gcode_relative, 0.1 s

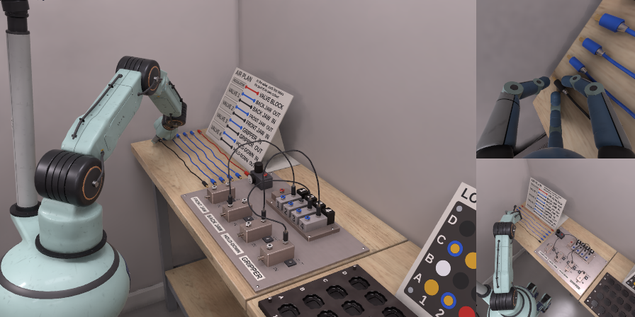R 480 571 16, 8 77 -63, -7 -63 -77, 23, tips 0 -19 146, 17 10 148, -17 10 148. Camera -279 -1015 755, 53 73 -44, 81 -59 -2

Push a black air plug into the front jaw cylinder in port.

G91 G1 X-1.9 Y-7.5 Z13.0 A-2.5 B0.2 C1.0 S25.1
M100 (index) 1.6 1.4 -1.3
M100 (middle) -1.6 0.9 -0.8
